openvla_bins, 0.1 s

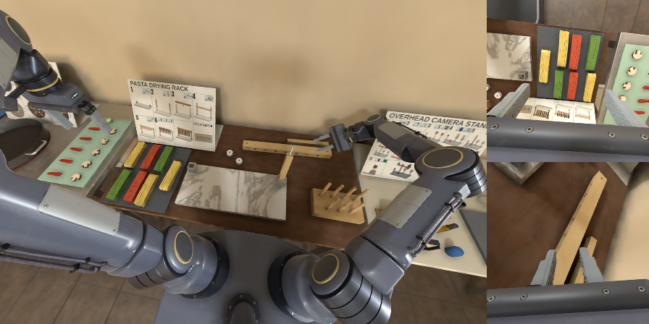R 340 -78 809, -69 24 68, -34 -94 -1, 34. L -438 -99 497, 0 56 83, -99 -13 9, 110. Base. Camera 731, 0 -56 -83

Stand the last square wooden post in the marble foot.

131 121 137 111 133 145 80 128 128 128 128 128 128 255 128 128 128
